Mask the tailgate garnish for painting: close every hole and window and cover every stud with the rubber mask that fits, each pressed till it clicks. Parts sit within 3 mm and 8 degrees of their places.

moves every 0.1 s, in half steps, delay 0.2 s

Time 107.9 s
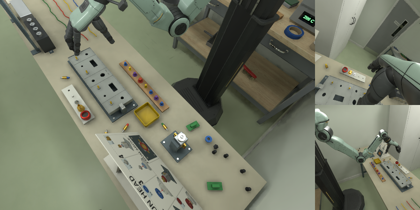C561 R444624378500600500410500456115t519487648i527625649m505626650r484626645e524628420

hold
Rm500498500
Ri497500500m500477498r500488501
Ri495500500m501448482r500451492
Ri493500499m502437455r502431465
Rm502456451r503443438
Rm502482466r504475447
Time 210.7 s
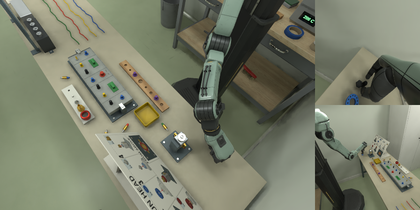C561 R572697295503600497560496420015t519532648i520581650m508552589r487548580e573642401

R498500500
Ri500499500
R500502500t500504500i500496500
R500502500
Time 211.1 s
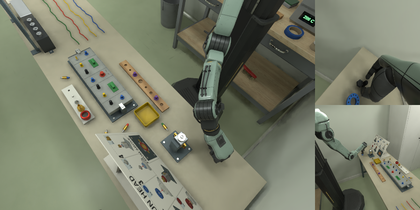C561 R572697296503600496560495420015t519532648i520581650m508552589r487548580e573642401

R500502500i500496500
Rt500503500i500496500
Rt500503500i500496500
Rt500503500i500496500
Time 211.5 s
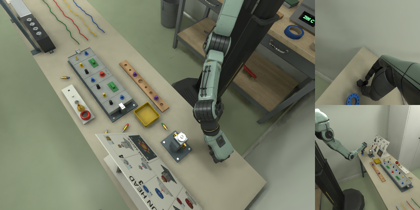C561 R572698296503600496560495420009t519536648i521576650m508552589r487548580e573642401

Rt500503500i500496500
Rt500503500i501495500
Rt500503500i501495500
Rt500499500i500499500
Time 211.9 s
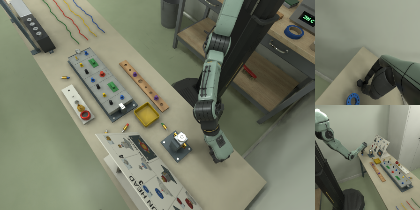C561 R572698296503600496560495420003t519540648i521571650m508552589r487548580e573642401

R500494502t501506499i501494498m500500499r500500499
R500486502t502513496i502488495m500500496r500500496
R500468500500502500500t502518494i503484494
R498446502500506500500m500500496r500500496
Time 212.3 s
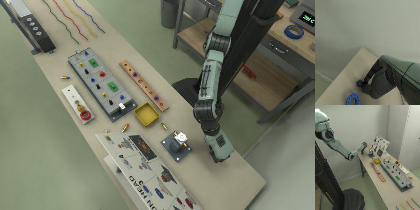C561 R572696296503600496560495420001t520541648i522568650m508552588r487548578e573642402

R489422514500510500500i502484494m500500496r500500497
R472408534500514500500m500500496r500500497
R447428561500516500500m500500496r500501497
R427458588502518500500
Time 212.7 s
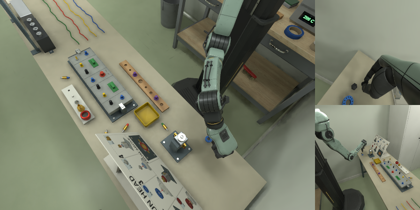C561 R569680299502600495554495416000t519542648i522568650m508552582r487549573e573644405

R416484600502520500500t503516495m500500496r500501497
R412498603502522500500
R412504605502522500500m500501497r500501497
R413502607502524500500
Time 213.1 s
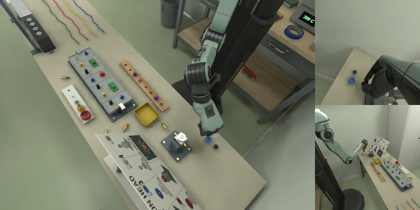C561 R554674317502600494542494409000t519542648i522568650m508552578r487550570e572648416

R413502607504526499500
R413502607504526501500m500501499r500501499
R414502604502526502500
R414504602502528502500
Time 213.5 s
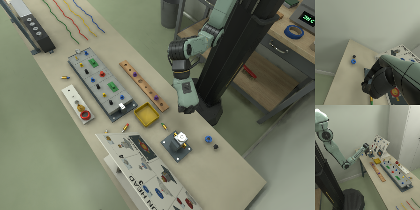C561 R535674340502600494524494403000t519542648i522568650m508554576r487551568e573652431

R414504602502528502500
R414502604504528501500
R410502601504530499500
R405502596502530500500
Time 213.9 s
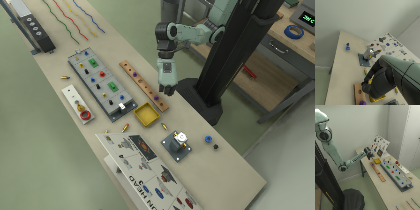C561 R514674366500600494500494400000t519542648i522568650m508554576r487551567e576653442

R394502586502530502500
R386502573504530501500
R379502560504530501500
R373502549502530502500
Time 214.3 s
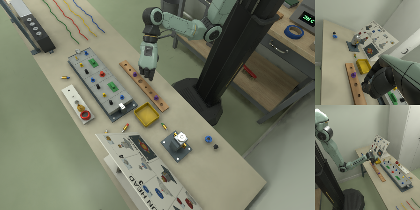C561 R492674385500600494478494403000t519542648i522568650m508554576r487551567e570652442

R370500544502528502500
R368500546502528502500
R368500546500528502500
R370502546501528504500
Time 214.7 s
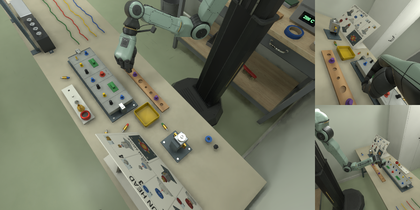C561 R464675396499600495457495410000t519542648i522568650m508554576r487551567e553648442

R370500546503528504500
R372498543500526502500
R372498543501524504500
R376500545501522504500
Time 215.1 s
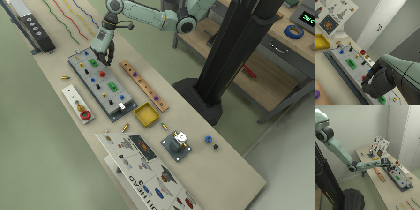C561 R436675405498600495440495420000t519542648i522568650m508554576r487551567e534640443

R390500540501520504500
R401500536501518504500
R412500531501516504500
R422502527501514504500
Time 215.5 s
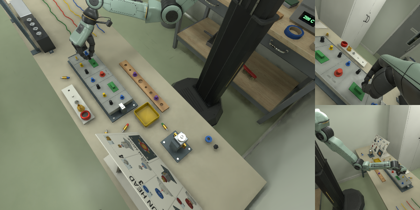C561 R414675413498600496430495429000t519542648i522568650m508554576r487551567e520630444

R432508526502514502500
R449514520502510502500
R468520512501506504500t504516495
R485516505501504504500
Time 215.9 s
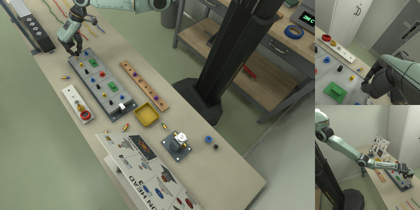C561 R398676419497600497423496436000t519542648i522568650m508554576r487551567e506616446

hold
hold
hold
R500504500498500502500
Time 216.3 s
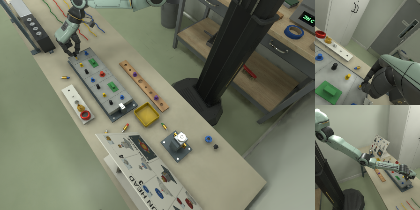C561 R395678420496600497422495438001t520542648i522568650m508554576r487551567e502610446

R500506498
R500510500500500502500
R500512498
R502516500
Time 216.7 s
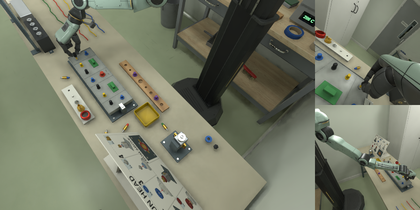C561 R395680420495600497422494438001t520542648i522568650m508554576r487551567e503611446

R500514500
R500516500
R500514500
R502516500
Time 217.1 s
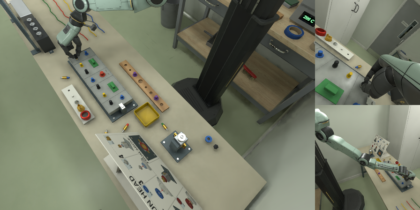C561 R395683420494600497422494438001t520542648i522568650m508554576r487551567e502611446

R502514500
R502516500
R502522500
R504522499
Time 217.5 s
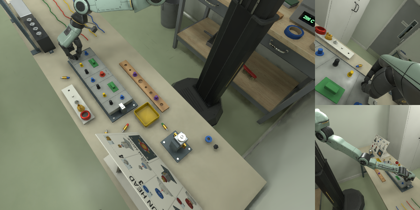C561 R395685420494600497422493438001t520542648i522568650m508554576r487551567e502609446

hold
hold
R504514499t501509498i501492498
R504508499t500501500i500500501
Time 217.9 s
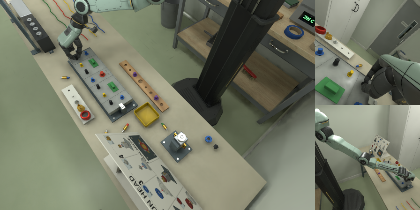C561 R395685420493600497422493438001t520542648i522568649m508554576r487551567e501608446

R502504500500500498500t500499500i500501500
R502500500
R502496500t500499500i500500499
R502490500i500500499
